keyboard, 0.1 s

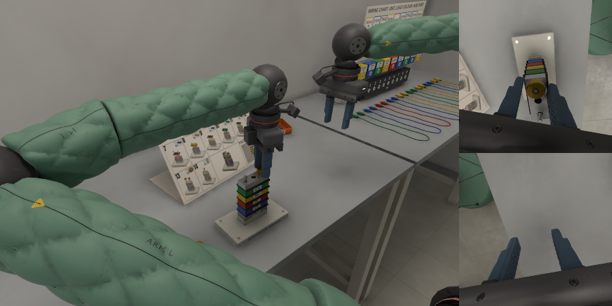R 295 341 749, 0 100 0, -61 0 79, 46. L 75 399 605, 0 100 0, 30 0 -95, 34. Camera 561, -1 51 86, 100 2 0

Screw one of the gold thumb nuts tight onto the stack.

-
